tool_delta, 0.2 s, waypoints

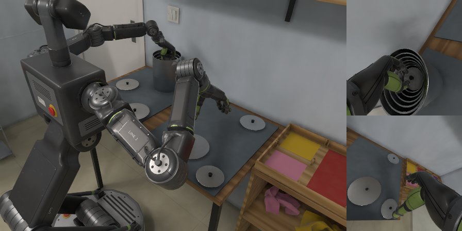R 138 541 767, 0 100 0, 86 0 51, 96, tips 15 -12 123, 21 106 124, 4 106 125, -13 107 122, -28 104 102. L -21 644 1413, -11 99 6, -90 -7 -43, 20, tips 15 -29 125, 24 -64 125, 7 -64 125, -10 -40 63, -21 -39 59. Base. Camera 1611, 1 59 81, 100 -2 0

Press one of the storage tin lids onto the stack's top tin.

R500500500500500500500 L499501494500500500499t500499500i500499500m500500500r500500501l500500500 B500500500
